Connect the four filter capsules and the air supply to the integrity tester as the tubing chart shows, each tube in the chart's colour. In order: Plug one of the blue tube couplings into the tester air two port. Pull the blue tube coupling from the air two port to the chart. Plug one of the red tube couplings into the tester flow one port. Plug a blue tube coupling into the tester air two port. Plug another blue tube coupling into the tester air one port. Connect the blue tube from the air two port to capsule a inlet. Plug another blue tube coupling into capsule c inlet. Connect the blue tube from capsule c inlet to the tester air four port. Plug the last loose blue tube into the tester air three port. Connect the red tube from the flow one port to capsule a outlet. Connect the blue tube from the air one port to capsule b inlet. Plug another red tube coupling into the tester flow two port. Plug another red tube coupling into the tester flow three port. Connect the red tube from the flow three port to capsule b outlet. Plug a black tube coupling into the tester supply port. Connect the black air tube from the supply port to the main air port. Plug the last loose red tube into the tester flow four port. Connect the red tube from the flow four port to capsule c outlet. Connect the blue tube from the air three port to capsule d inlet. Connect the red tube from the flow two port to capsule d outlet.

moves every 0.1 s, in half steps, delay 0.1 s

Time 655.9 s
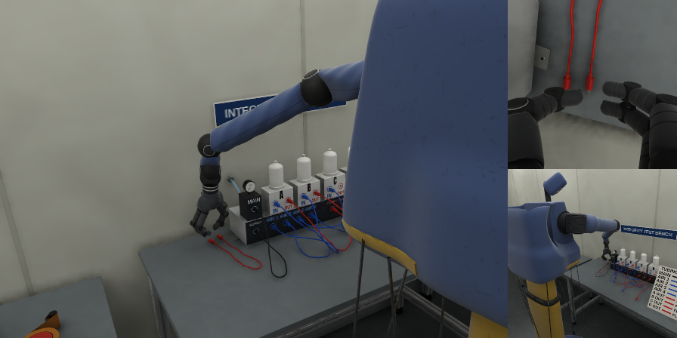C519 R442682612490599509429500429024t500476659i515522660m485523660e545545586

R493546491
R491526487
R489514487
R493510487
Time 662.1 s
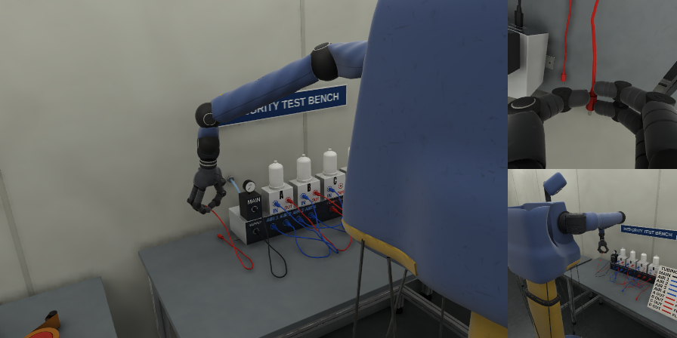C519 R444646596488599511428498430004t500485658i515510659m485513660e555522597

R510354457485502536500
R508352459482502542500e630468558
R506354457480502544500
R504352455480502544500
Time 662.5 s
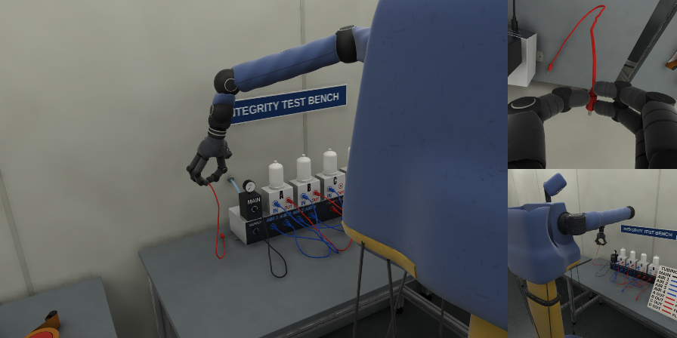C519 R446617588465594503430476432004t500485658i515510659m485513660e578511608

R504356455478500544500e626510536
R506356455476500544500e619516529
R508356453474498545500e615528523
R511360451474498545500e610536518
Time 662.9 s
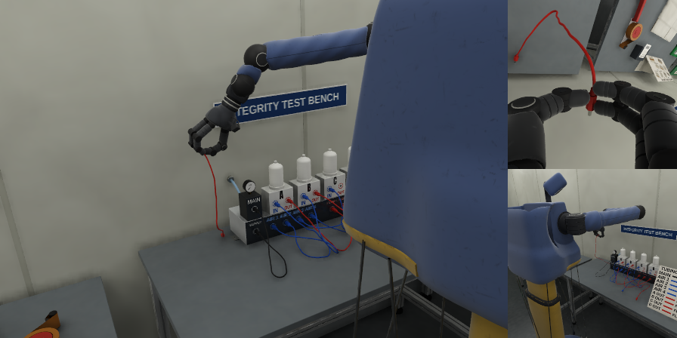C519 R447583577435576490443444440004t500485658i515510659m485513660e608511617

R519362450474498543500
R533370443472496539500
R556384436471494533500e605538504
R584408428470492523500
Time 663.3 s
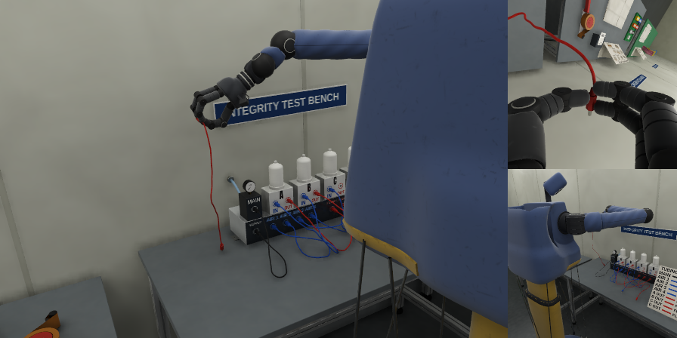C519 R451558568419555480460423450004t500485659i515510659m485513660e623515619

R605432424473490515500
R621454424474490506500e624522490
R631474437480490500500e629512484
R638484453484492498500e642508476
